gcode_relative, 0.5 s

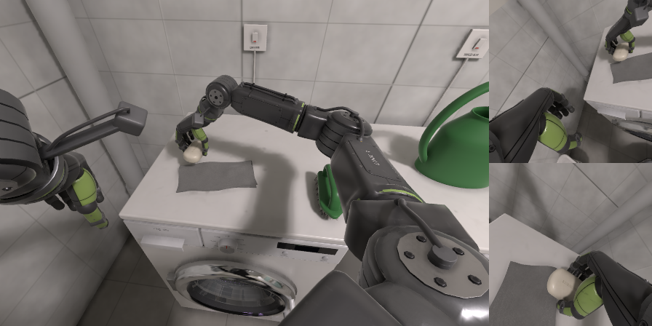R 594 -244 65, 1 0 -100, 83 56 0, 50, tips 15 12 124, 21 77 125, 4 77 125, -13 76 121, -28 74 109. L 389 10 195, 0 0 -100, -100 0 0, 41, tips 15 -19 124, 21 -74 125, 4 -75 125, -13 -75 121, -27 -77 109. Camera 88 -52 470, 59 -46 -66, -61 -79 0

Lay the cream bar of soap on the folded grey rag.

T1 G91 G1 X-33.6 Y39.8 Z-28.5 A0.0 B0.0 C10.1 S35.7
T2 G91 G1 X0.0 Y0.0 Z0.0 A0.0 B0.0 C0.0 S40.9
